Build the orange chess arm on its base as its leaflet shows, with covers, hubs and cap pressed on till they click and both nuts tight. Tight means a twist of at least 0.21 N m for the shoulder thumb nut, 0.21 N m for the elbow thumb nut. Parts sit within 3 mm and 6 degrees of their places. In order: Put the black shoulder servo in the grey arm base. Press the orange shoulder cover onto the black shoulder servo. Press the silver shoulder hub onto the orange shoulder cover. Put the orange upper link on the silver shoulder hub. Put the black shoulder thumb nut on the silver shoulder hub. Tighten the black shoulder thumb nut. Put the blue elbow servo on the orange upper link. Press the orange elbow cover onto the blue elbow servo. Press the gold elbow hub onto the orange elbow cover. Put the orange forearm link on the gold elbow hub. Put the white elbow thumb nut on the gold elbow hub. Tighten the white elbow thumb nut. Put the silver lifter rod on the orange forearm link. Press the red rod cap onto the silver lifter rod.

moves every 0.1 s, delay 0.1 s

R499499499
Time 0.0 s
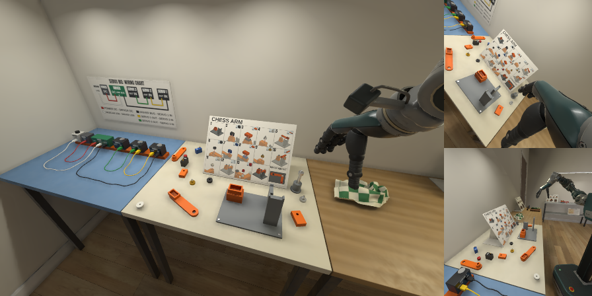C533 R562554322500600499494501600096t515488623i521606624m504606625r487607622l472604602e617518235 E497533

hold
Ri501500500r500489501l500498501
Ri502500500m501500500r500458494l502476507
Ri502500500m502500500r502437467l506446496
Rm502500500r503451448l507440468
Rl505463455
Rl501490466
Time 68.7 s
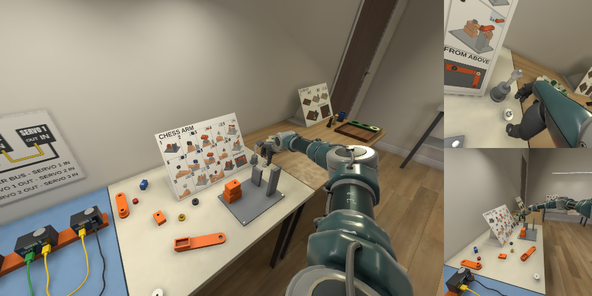C533 R559632431496600506490493599056t515511624i524582625m506582625r490540566l478539560e577562325 E456533

hold
hold
R498498497
R498498496
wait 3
R499503498t500504500i499496500m500497500
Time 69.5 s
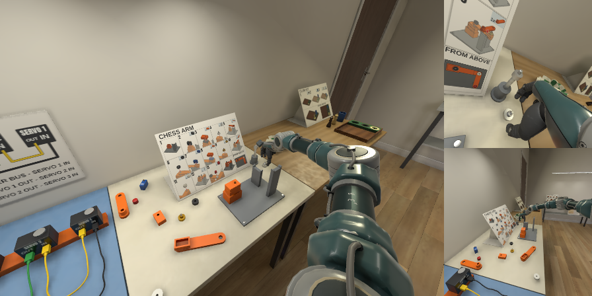C533 R559632431496600506490493599056t515511624i524582625m506582625r490540566l478539560e577561325 E456533

R499509497t500505500i499495500m500495500
R500512497t500505500i500495500m500495500
R501512496t500504500i500495500m500495500
R500508497t500504500i500495500m500495500
R499505497t500504500i500495500m500495500
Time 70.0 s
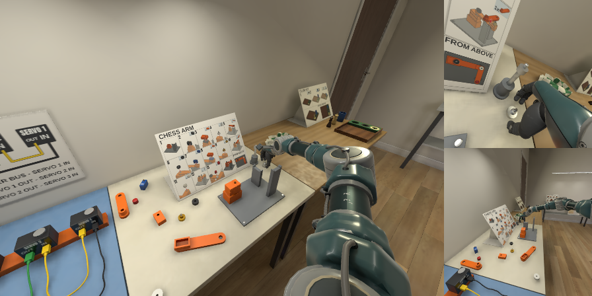C533 R559638430496600506490493599042t515518624i524574625m506575625r490540566l478539560e576563326 E456533

Rt500504500i500495500m500495500
Rt500504500i500495500m500495500
Rt500504500i500495500m500495500
Rt500504500i500495500m500495500
Rt500505500i500495500m500495500
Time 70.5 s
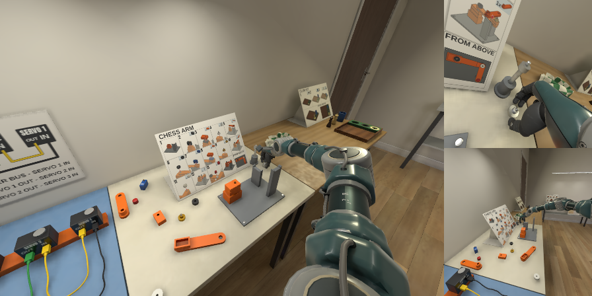C533 R559639430496600506490493599028t515523624i524566626m506567625r490540566l478539560e576563326 E456533

Rt500505500i500494500m500495500
Rt499505500i500494500m500495500
Rt499505500i500494500m500495500
Rt500505500i500494500m500499500
Rt500500499i500494500
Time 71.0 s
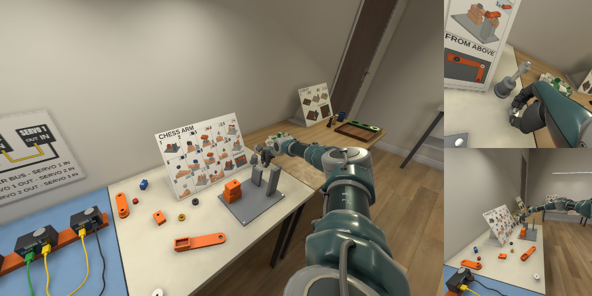C533 R559639430496600506490493599016t515529625i524559626m506562626r490540566l478539560e576563326 E456533

Rt500499499i500493499m500500499
Rt500506499i499497499m500497499
Rt501512498i499496498m500495498r500500498l501500498
Rt501513497i499496498m500494498r500500497
Rt501512497i499495498l501500497
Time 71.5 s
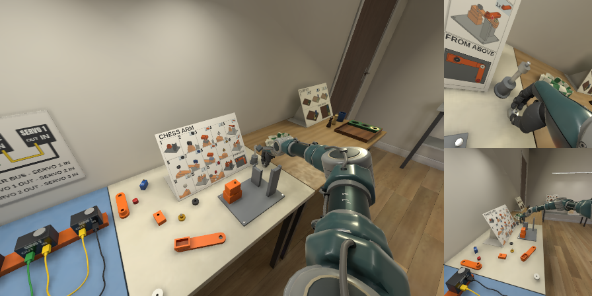C533 R559638431496600506490493599011t515532624i524555626m506560625r490540565l479539559e576563326 E456533

Rt502512497i498493497m500496499r500500497
Rt502512497i498491497m500497499r500500497l500500498
Rt502513496i497490496m499496498r500500497l500500498
R499498498t503515495i497489496m499495498r500500497l500500498
R499491498i497488496r500500497l500501498
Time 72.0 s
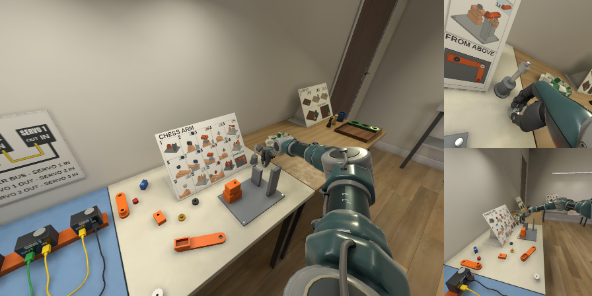C533 R559638431496600506490493599007t514534624i524556626m506556624r491540560l479539555e576563326 E456533

R499480498500498500500
R500465497500491499500r499501498l500501498
R499453497501482497500
R496446494501472496500
R492445489500466495500i497488495r500501499l500501499
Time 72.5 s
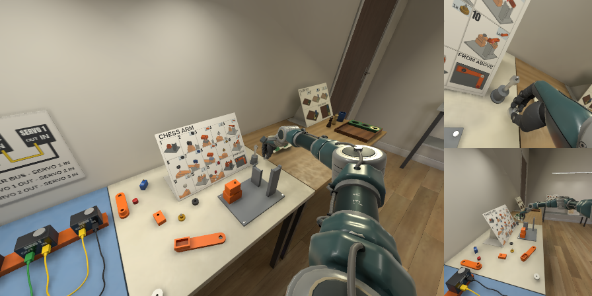C533 R559623430498600507472493596006t514535624i524556626m506555624r490541557l478541552e579561324 E456533

R483452479499463495500
R474463469499462495500
R468479461499462495500r500502499
R464492456498462495500
R462502454497462495500
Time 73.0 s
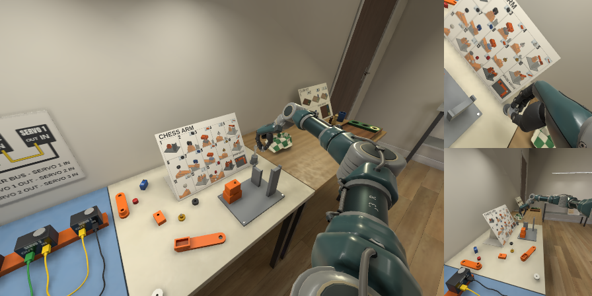C533 R545604414504600507414500551006t514535624i524556626m506555624r490543556l478542551e583558321 E456533

R462506454497463495500
R462508454497463495500
R462508454496462495500
R461508454495462495500
R462508454495463495500
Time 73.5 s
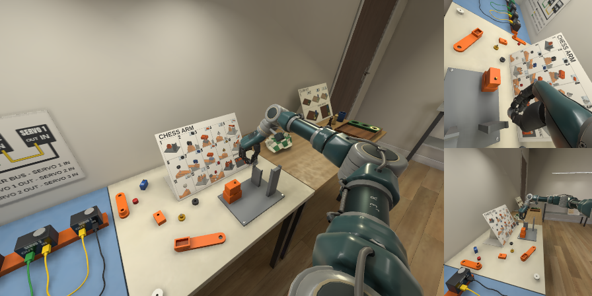C533 R528607394508599507401509492006t514535624i524556626m506555624r490543556l478542551e583558321 E456533

R464508457495466495500
R469507462496470495500
R478507472497478497500
R487506483497487498500
R494504491498494499500
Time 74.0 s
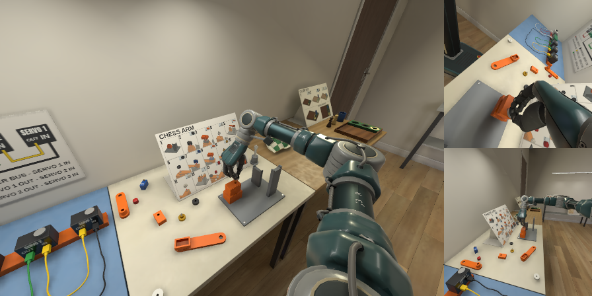C533 R514611376512599507418514444006t514535624i524556626m506555624r490543556l478542551e577559326 E456533

hold
Rt503514496i497487495m500497499
hold
hold
hold
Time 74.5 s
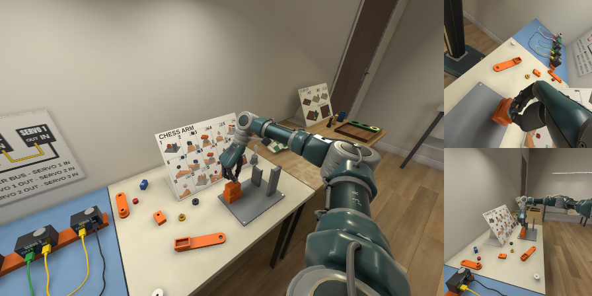C533 R513612374512599506420513441006t514535624i525556626m506555624r490543556l478542551e575560327 E456533

hold
R501500499
hold
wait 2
R500502499i496486494
R500504499499500500500
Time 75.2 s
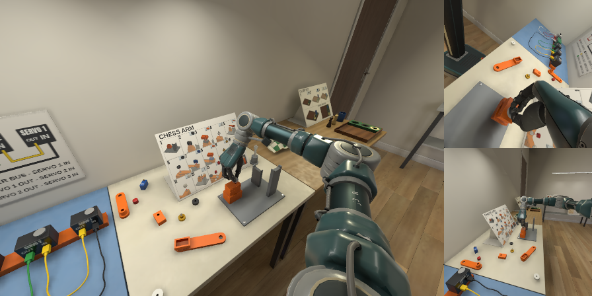C533 R513612375512599506420513441006t514535624i525556626m506555624r490543556l478542551e575560327 E456533

R500505499
R500504499
R500503499
hold
R501500500
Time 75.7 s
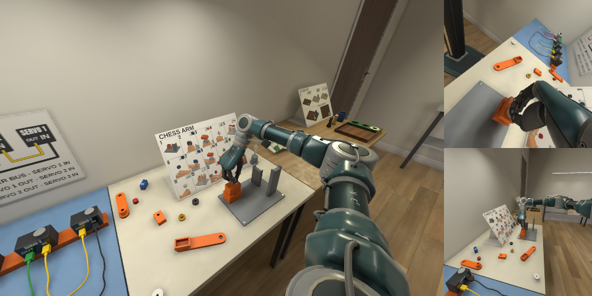C533 R513614375512599505420513441006t514535624i524556626m506555624r490543556l478542551e575560327 E456533

R502501500
R503500501
R503499501
R503500501498501503500
R504500501496501506500
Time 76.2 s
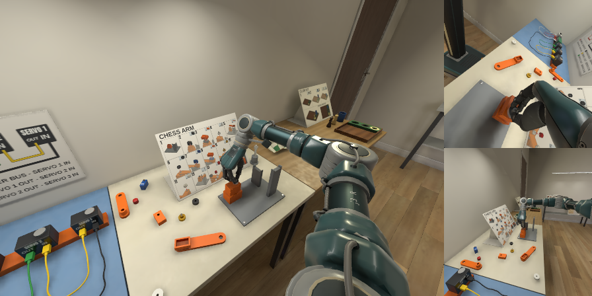C533 R514615376512599504420512441006t515535624i524557626m506556624r490543556l478542551e575561328 E456533

R504501501493500509500
R503501501493500511500
R502501500495500508500
R501500499
hold
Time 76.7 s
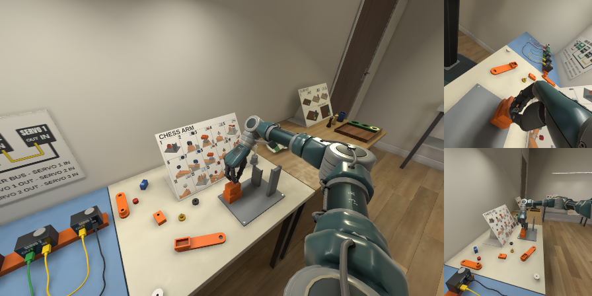C533 R514615376498600494420494441006t515535624i524557626m506556624r490543556l478542551e574562328 E456533

hold
R500501499500500500500
R500503499499500501500
R500508499
R500512499
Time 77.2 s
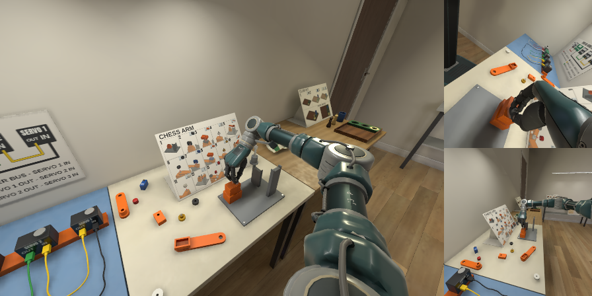C533 R514615376496600493420493441006t515535624i524557626m506556624r490543556l478542551e574562328 E456533

R500513499500500500500t502514495i498489496m500496498
R500511499
R500507499
R500502498
R500501498
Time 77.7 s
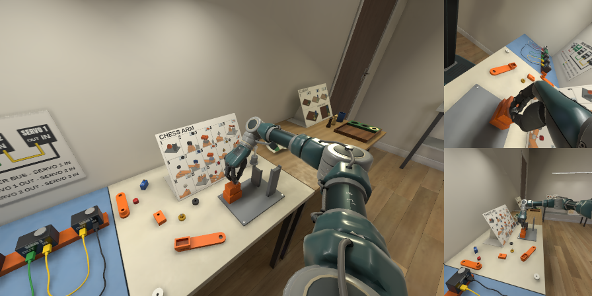C533 R514616377496600493420492441005t515536624i525557626m506555624r490543556l478542551e574562329 E456533

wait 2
Rt500507498i498494498m500498499
R500500498t501500500i500501500m500499500
Rt500499500m500501500
R500499498t500498500i500502500m500502500
Rt500497500i500503500m500503500
R500497498t500496500i500504500m500503500
R500490498t500490500i499511499m500509500r500499504l501498502
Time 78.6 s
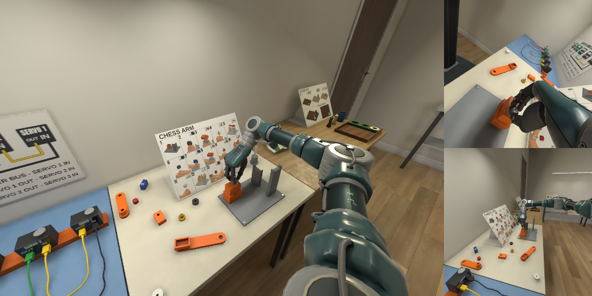C533 R514615376496600493420492441010t515533624i525559626m506558624r490543556l478542551e574562328 E456533

R499481496500499500500t500485501i499515499m500514501l500499503
R497475485501492500500t500483500i499517499m500518501r500498507l500498506
R494475471502485501500t500483501i499515500m500517501
R491490456502479501500t500490500r500501503l500500503
R489507445502475501500t500496500r500500502l501500502
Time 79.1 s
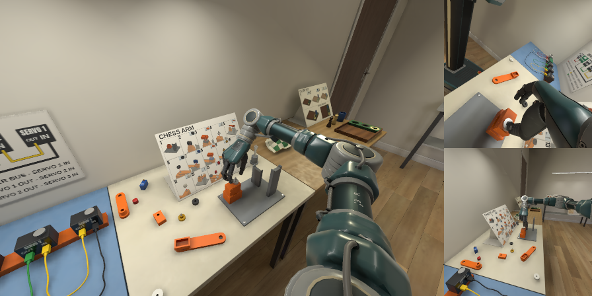C533 R513606368496600494429493430054t515511625i524581626m506580625r490541563l478539557e576560326 E456533

R488517440502473500500r500500502
R487520440501473500500r500499502
R484522442501473500500l500500501
R479524446501473501500
R469528457501473501500e474508518
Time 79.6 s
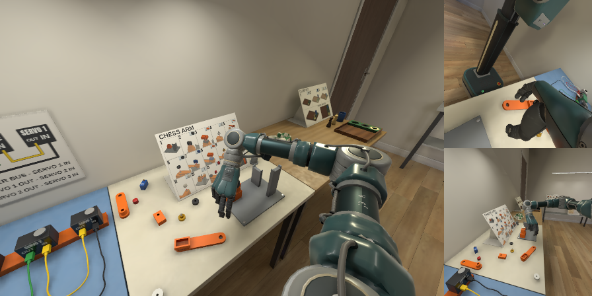C533 R506615339499600497470497405059t515510624i524583626m506583625r490541566l479539559e579561324 E456533

R460531469501474500500e458513525
R456530482502476500500e448518526
R459528489501479500500
R470520493501484500500
R481513495501490500500
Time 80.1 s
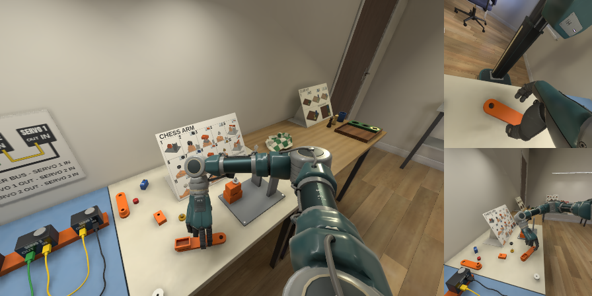C533 R486631327500600498513499401059t515510624i524583626m506583625r490541566l479539560e559568335 E456533

R492506497501495500500
hold
R500499499
hold
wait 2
R500505499t500505500i500495500m501495500
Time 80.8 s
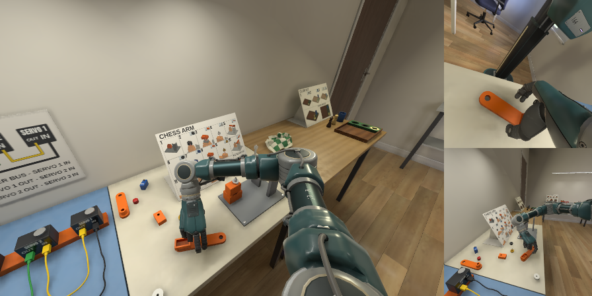C533 R483633327500600499520499402059t515510624i524583626m506583625r490541566l479539560e551571337 E456533

R500511499
R500514499t500505500i500495500m500495500
R499513499t500504500i500495500m500495500
R499510498t500504500i500494500m500495500
R500506498t500504500i500494500m500495500
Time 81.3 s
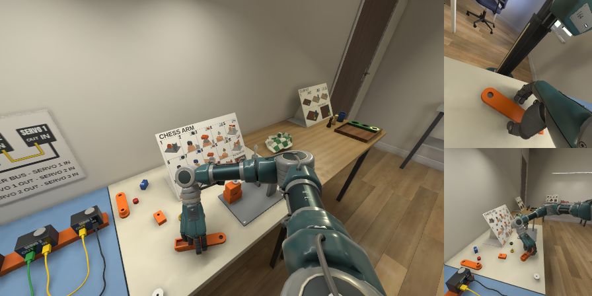C533 R483639327500600499520499402043t515517624i524575626m506575625r490541566l479539560e550573337 E456533

R500503499t500504500i500494500m500495500
Rt500504500i500494500m500495500
R500500499t500504500i500494500m500495500
Rt500504500i500494500m500495500
Ri500497499m500498499
Rt501513498i499493498m500495498r500500498l500500498
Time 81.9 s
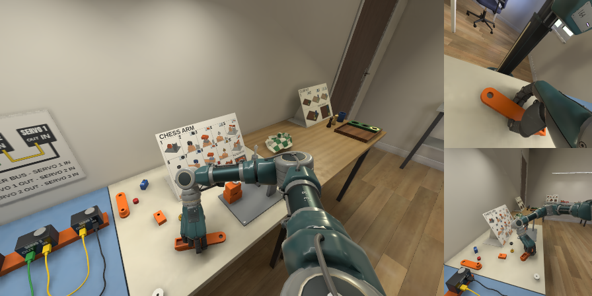C533 R483640327500600499520499402033t515520625i524568626m506568626r490541566l479539560e550573337 E456533

Rt501522494i498490496m499491496r500500497l501500497
Rt502524493i498489497m499490496
Rt502524493i499488497m499489496r500500497l501501497
Ri499487497r500500497
R500498499t502523494l500500498
